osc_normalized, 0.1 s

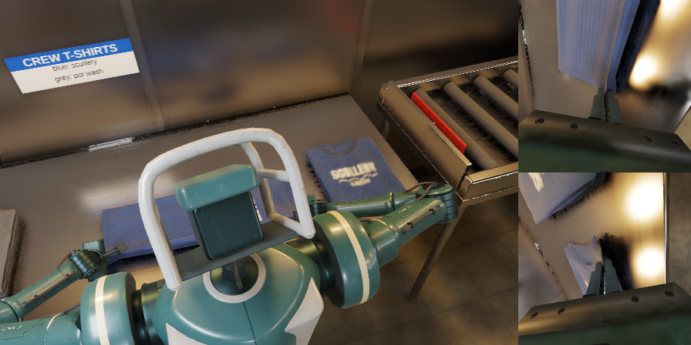R 426 -301 888, 61 -5 -79, -79 7 -61, 4. L 479 328 878, 60 -6 -80, -79 7 -60, 4. Base. Camera -301 43 1925, 66 -19 -72, -31 -95 -4

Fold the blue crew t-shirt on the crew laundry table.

[-0.010, -0.002, -0.017, -0.009, 0.020, 0.010, 0.89, -0.018, -0.006, -0.017, 0.006, 0.013, 0.004, 1.00, 0.000, 0.000, 0.000]
